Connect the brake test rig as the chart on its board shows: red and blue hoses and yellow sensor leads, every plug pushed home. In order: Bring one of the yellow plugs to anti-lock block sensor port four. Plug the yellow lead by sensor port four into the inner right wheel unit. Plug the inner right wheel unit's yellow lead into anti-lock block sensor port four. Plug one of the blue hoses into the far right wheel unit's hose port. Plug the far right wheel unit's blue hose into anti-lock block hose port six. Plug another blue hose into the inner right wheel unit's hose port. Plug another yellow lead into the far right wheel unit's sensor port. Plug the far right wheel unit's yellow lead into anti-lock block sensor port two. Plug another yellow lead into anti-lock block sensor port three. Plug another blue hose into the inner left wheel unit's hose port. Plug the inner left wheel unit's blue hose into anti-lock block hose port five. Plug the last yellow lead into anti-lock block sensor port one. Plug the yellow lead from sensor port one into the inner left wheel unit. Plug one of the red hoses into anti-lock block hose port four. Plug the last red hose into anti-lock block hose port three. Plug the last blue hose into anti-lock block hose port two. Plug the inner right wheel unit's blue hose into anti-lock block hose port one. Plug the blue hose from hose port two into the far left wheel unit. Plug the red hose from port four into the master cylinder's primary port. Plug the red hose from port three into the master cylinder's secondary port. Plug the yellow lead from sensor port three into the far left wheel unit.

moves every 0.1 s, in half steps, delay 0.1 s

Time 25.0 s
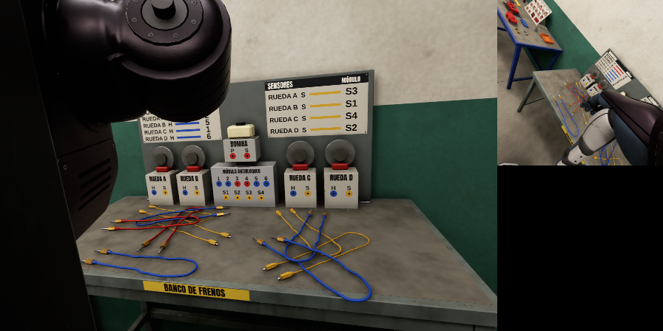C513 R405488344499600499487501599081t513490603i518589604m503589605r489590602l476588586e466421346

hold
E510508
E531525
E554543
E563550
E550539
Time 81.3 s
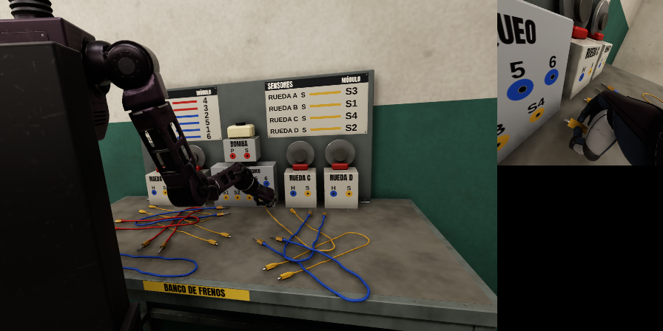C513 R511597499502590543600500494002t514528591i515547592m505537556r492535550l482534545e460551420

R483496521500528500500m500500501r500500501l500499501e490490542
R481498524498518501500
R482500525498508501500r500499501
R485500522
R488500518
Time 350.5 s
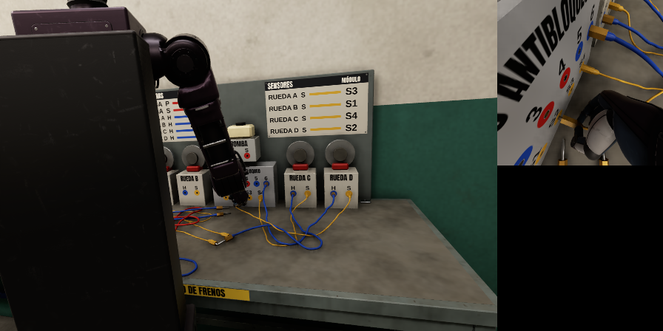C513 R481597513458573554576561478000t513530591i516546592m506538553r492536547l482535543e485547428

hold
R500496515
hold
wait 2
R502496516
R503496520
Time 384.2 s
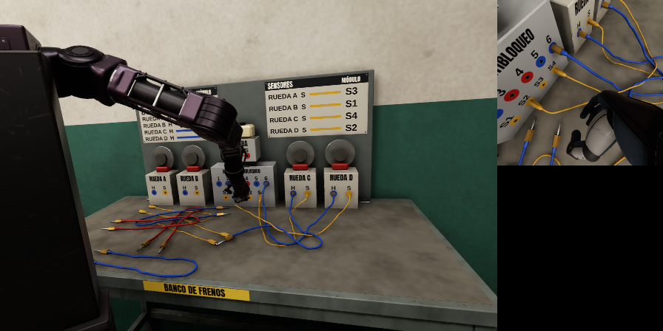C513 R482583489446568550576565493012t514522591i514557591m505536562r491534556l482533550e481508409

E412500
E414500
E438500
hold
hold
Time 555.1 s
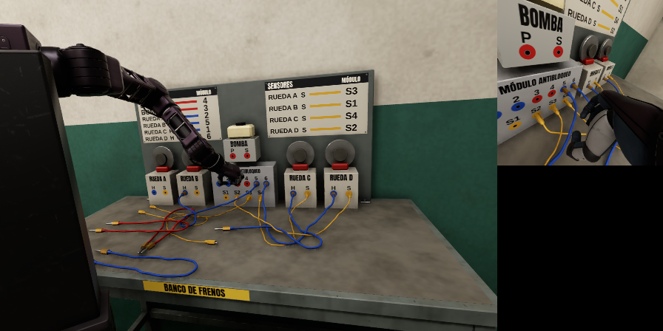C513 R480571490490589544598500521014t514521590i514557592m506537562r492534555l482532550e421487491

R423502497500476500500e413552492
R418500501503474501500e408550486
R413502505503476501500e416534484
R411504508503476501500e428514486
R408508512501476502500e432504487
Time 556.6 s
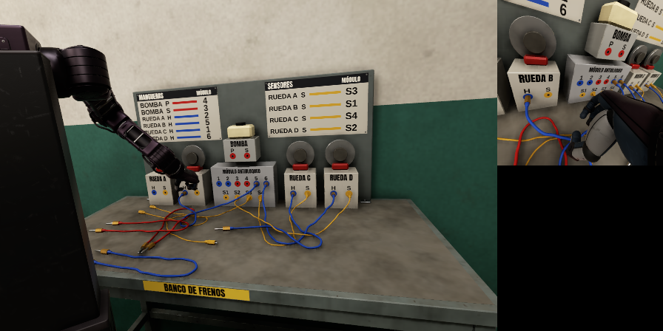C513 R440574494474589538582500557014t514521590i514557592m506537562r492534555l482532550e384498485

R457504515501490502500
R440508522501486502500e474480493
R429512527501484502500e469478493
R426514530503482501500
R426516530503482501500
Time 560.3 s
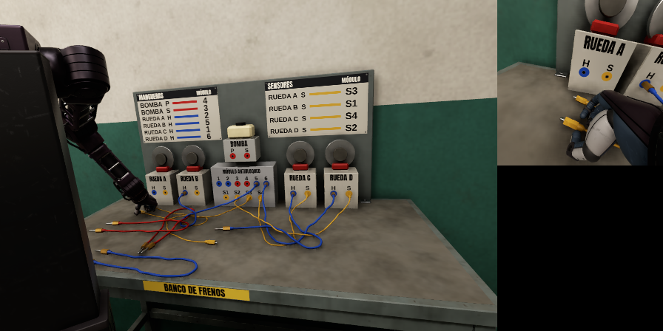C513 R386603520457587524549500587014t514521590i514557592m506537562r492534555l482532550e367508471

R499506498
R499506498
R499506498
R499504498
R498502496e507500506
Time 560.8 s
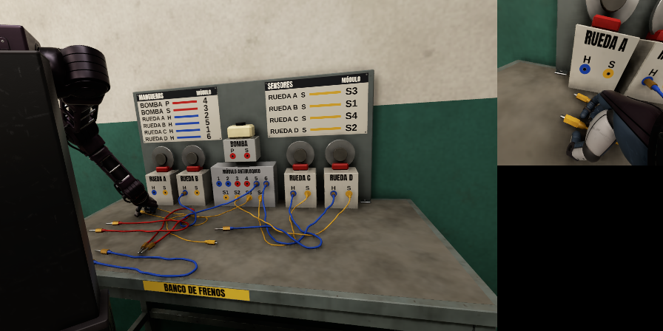C513 R386605520457587524550500587014t514521590i514557592m506537562r492534555l482532550e368510470

R498504496
hold
R499498498t500500501
hold
Rt500501501i499501500
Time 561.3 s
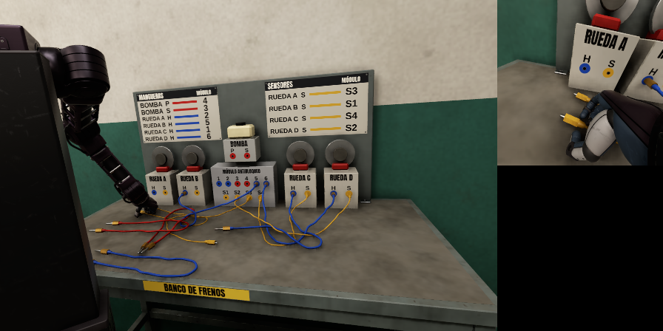C513 R386605520457587524550500587014t514521590i514557591m506537562r492534555l482532550e368510471

Ri500501500
hold
hold
Rt500505500i500495500
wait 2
Ri501495500
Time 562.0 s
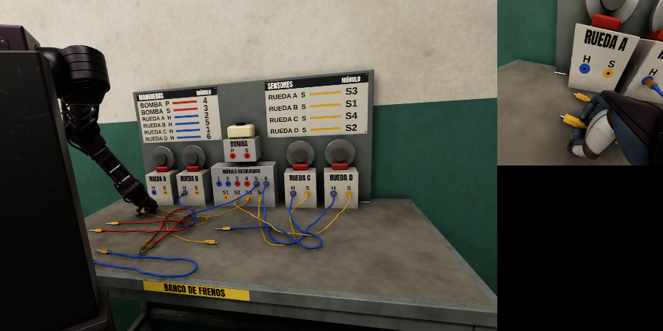C513 R386605520457587524550500587008t515525591i515554592m506537562r492534555l482532550e368510471

Ri501495500
Rt500501500i501495500
R498500496t500502500i500495500
Rt500500499i500498499
Rt500505497i501494496m500500498r500500498l501501499
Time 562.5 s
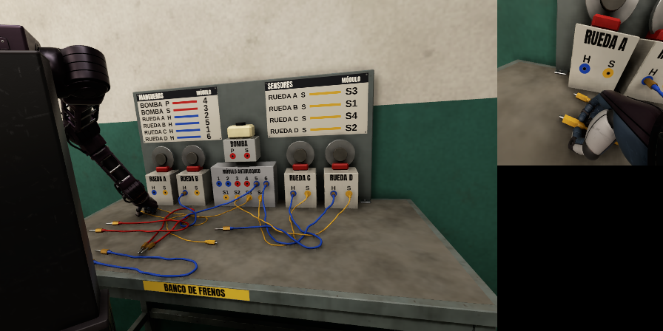C513 R386605520457587524550500587004t515527591i515549592m506537562r492534555l482532550e368510471

R497502499m500500497l501501498
Ri501496498r500500497
Rm500500497l500500498
Rt501505499i501496499r500500498l500500498
Rm500500497r500500498
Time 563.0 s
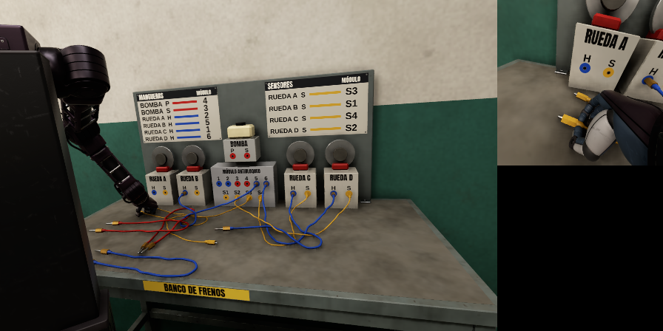C513 R386605520457587524550500587002t515528590i516547591m506537558r492534552l482533547e368510471

Rt501506498i501495498r500500498l500500498
R499502498t501507497i501493497m500500497r500500498
Rt501508496i501492496r500500498l500501498
Rt500507497i500493497m500500498r500500498
R497500499t500508497i501492496m500500498r500501498
Rt501509496i502492495m500501498l500501499
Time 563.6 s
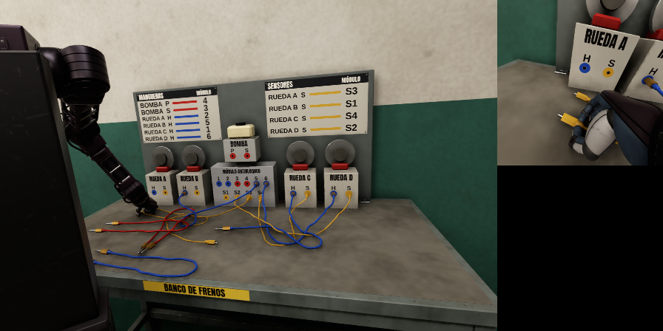C513 R386605520457587524549500587001t515528590i516547591m506537554r492534549l482534544e368510471

Rt501511495i502491494
Rt501512494i502489493r500501499
Rt501513494i500488493
hold
R499502498r499501499
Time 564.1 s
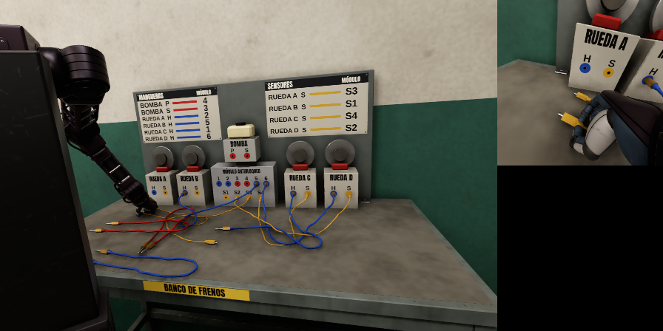C513 R386605520457587524550500587001t515529590i516546591m506538553r492535547l482535543e368510471

hold
hold
R499488498
R499474498
R503458497500508500500
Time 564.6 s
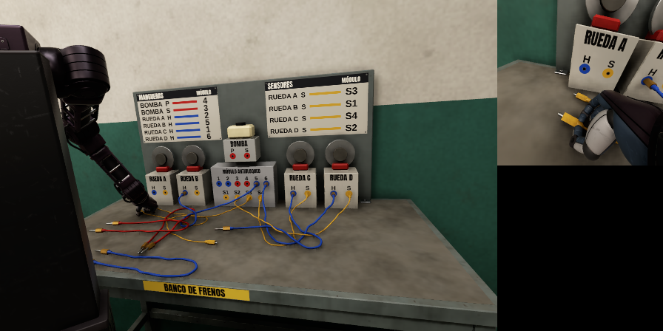C513 R386604520457587524549500587000t514529590i516546591m506538553r491536547l482535543e368510471

R511450491499514498500
R525450481497520497500
R538452476496522495500
R548458474496524495500
R552464473497524497500e489476500
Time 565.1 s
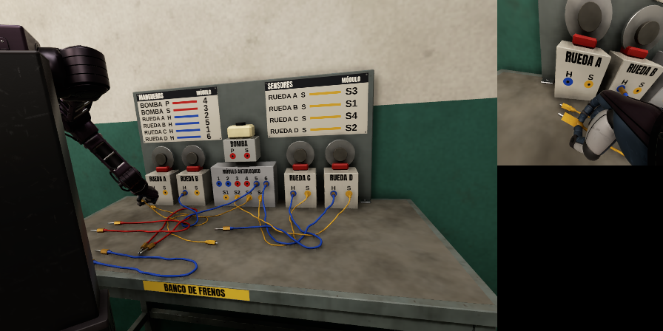C513 R392593517463589528561501579000t514529590i516546591m506538553r491536547l482535543e363500472

R552470475498524496500
R550472475499526498500
R550476475499526498500
R552480475499526498500
R555480476499526498500
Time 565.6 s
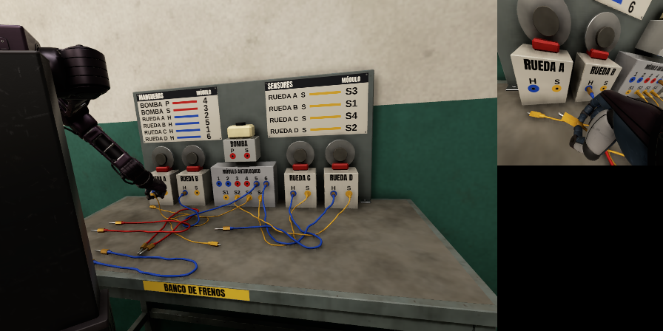C513 R406586511471590534577501564000t514529590i516546591m506538553r491536547l482535543e361495472

R557482475498526501500
R557484477498526501500e513496512
R557486477499526498500e515500511
R557490477499526498500e519500514
R558492479499528498500e527500519
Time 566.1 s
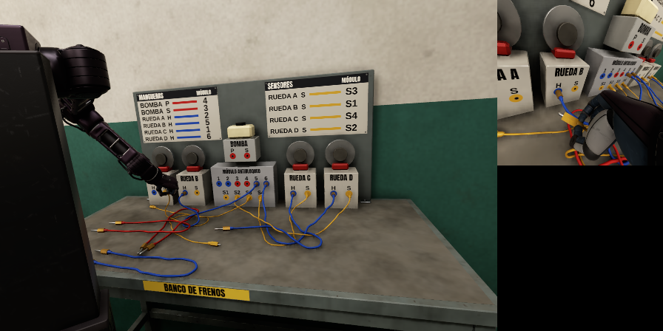C513 R421582505480590538590501544000t514529590i516546591m506538553r491536547l482535543e365493476

R561496480500526500500
R562498482500526500500
R565500480500526500500
R569500479498526501500
R573500479498524501500
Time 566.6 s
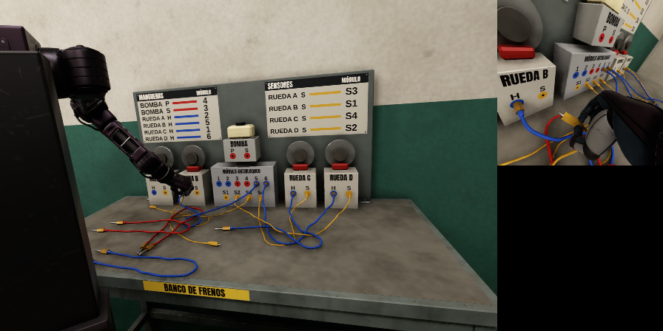C513 R437581501489590542597502523000t515529590i516546591m506538553r491536547l482535543e373493481

R574502481500526500500
R572504481501526502500e566502525
R569504483501524502500
R563504485499524503500
R555506486498524501500
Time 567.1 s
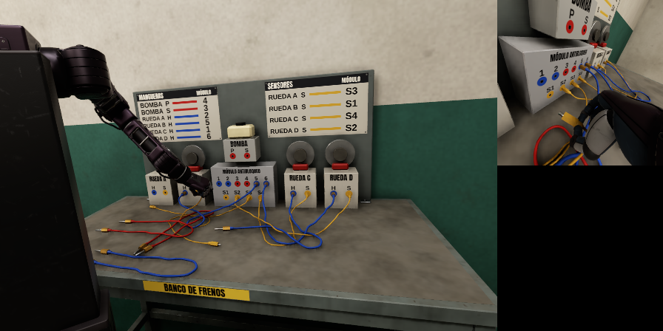C513 R455582496497590543600503501000t515529590i516546591m506538553r491536547l482535543e388494487

R542506492500526500500
R529508497500524500500
R518514508499520503500
R515522520499516503500
R516534534499514503500
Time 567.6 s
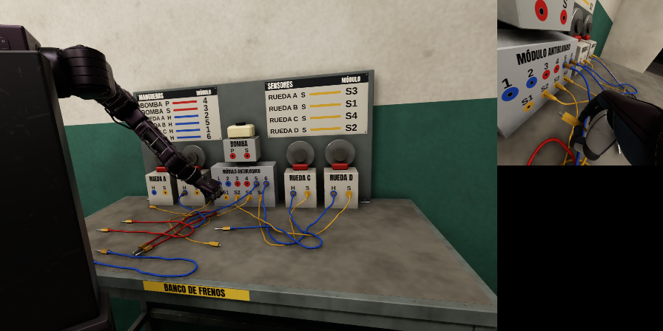C513 R464585497504591542598505481000t515529590i516546591m506538553r491536547l482535543e396495489

R517544543499512503500
R517548547499512503500
R513546549499510503500
R508536540
R504524526500502500500
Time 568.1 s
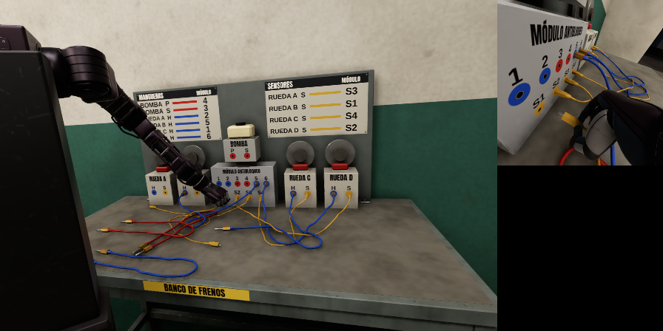C513 R468597508506591541596507471000t514529590i516546591m506538553r491536547l482535543e402503487

R503510512
hold
hold
hold
R498500501t502513493
R500500504502498499500
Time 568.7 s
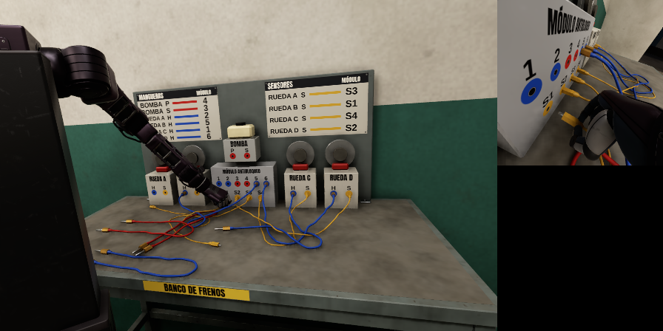C513 R469599511506591541595507471000t514529590i516546591m506538553r491536547l482535543e403507486

R500498506501496497500
R502498506501494497500
R500498506501494497500
R500498506502494495500
R500498506502494495500
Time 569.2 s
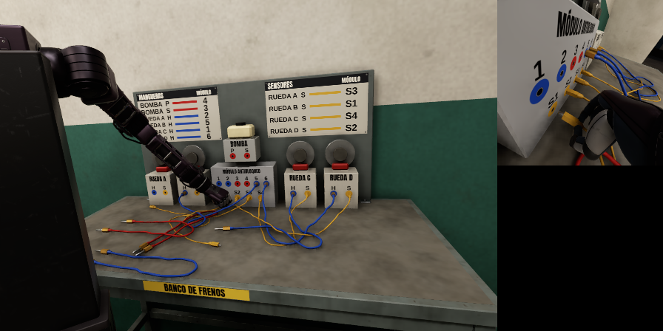C513 R469599513506591542597505475000t515529590i516546591m506538553r491536547l482535543e403508486

R502498506502494495500
R502498504501494497500
R499496503501496497500
hold
R500498500
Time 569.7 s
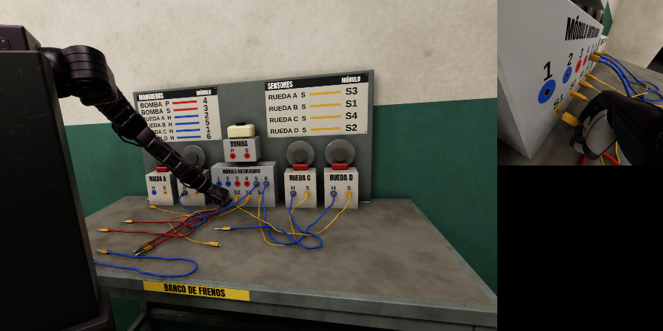C513 R470599514507590543598502479000t515529590i516546591m506538553r491536547l482535543e402510484

hold
hold
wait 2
R501498497
hold
R500500500
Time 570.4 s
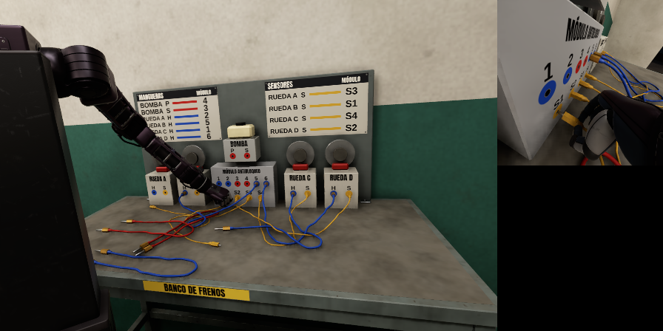C513 R470599514507590543598502479000t515529590i516546591m506538553r491536547l482535543e402510484

hold
R501498502
R501498502
hold
R499498498
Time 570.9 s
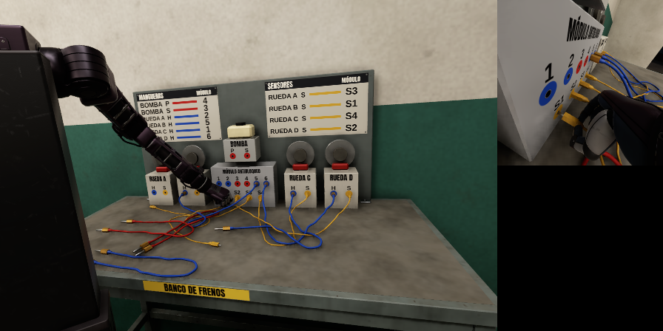C513 R470599515507590543598502479000t514529590i516546591m506538553r491536547l482535543e402511484

hold
hold
hold
hold
hold
